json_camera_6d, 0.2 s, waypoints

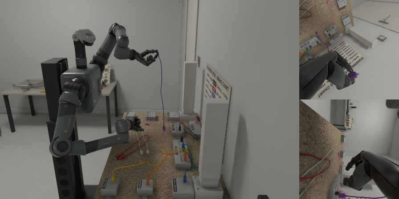R -57 182 1533, 75 37 55, -34 -50 80, 11, tips 17 27 123, 25 66 125, 6 44 75, -13 40 66. L 40 -278 1452, 91 -41 2, -34 -79 -51, 4, tips 17 -31 124, 24 -58 125, 6 -45 64, -14 -43 56. Base. Camera 808, 0 -94 -34
{"right": {"position": [-0.057, 0.182, 1.533], "rotation": [-0.565, 0.786, 0.250, -0.341, -0.499, 0.797], "gripper": 0.011, "thumb": [0.017, 0.027, 0.123], "index": [0.025, 0.066, 0.125], "middle": [0.006, 0.044, 0.075], "ring": [-0.013, 0.040, 0.066]}, "left": {"position": [0.040, -0.278, 1.452], "rotation": [-0.225, -0.460, 0.859, -0.341, -0.789, -0.512], "gripper": 0.004, "thumb": [0.017, -0.031, 0.124], "index": [0.024, -0.058, 0.125], "middle": [0.006, -0.045, 0.064], "ring": [-0.014, -0.043, 0.056]}, "base": [0.000, 0.000, 0.000]}

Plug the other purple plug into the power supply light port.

{"right": {"position": [-0.057, 0.182, 1.533], "rotation": [-0.566, 0.786, 0.251, -0.341, -0.500, 0.796], "gripper": 0.011, "thumb": [0.017, 0.027, 0.123], "index": [0.025, 0.066, 0.125], "middle": [0.006, 0.044, 0.075], "ring": [-0.013, 0.041, 0.066]}, "left": {"position": [0.040, -0.278, 1.452], "rotation": [-0.225, -0.460, 0.859, -0.340, -0.788, -0.512], "gripper": 0.000, "thumb": [0.020, -0.041, 0.121], "index": [0.023, -0.048, 0.121], "middle": [0.006, -0.045, 0.064], "ring": [-0.013, -0.043, 0.056]}, "base": [0.000, 0.000, 0.000]}
